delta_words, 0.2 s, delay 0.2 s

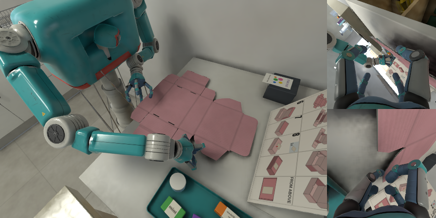R 55 569 255, 54 80 27, 82 -57 4, 5, tips 0 0 123, 19 0 91, 0 19 91, -19 0 91. L -169 510 510, 14 31 -94, -5 95 31, 86, tips 0 50 123, 49 0 123, 0 -49 123, -49 0 123. Base. Camera 605, -8 76 64, 99 11 0

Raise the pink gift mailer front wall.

R down 24 tipaway 0 open 1t500500500i500500500m500500500r500500500 L left 1 tipaway 0 close 1t500499499r500500500 B500500500
